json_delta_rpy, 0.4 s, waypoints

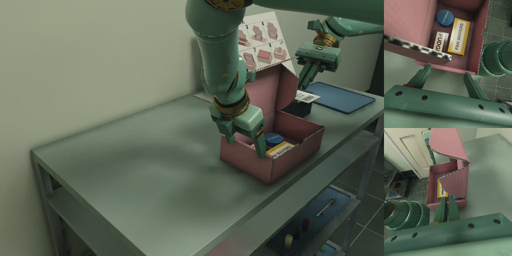R 467 -91 978, -5 79 -62, 100 6 1, 6. L 444 179 902, 0 -43 -90, -100 2 0, 79. Base. Camera 42 743 1290, 64 -62 -45, -70 -72 1

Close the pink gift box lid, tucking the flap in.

{"right": {"position": {"x": 12.0, "y": -1.0, "z": 75.1}, "rotation": {"roll": -9.8, "pitch": -0.3, "yaw": -1.5}, "grip": 0.32}, "left": {"position": {"x": 0.2, "y": 0.9, "z": -8.3}, "rotation": {"roll": 0.7, "pitch": 0.3, "yaw": -0.1}}}
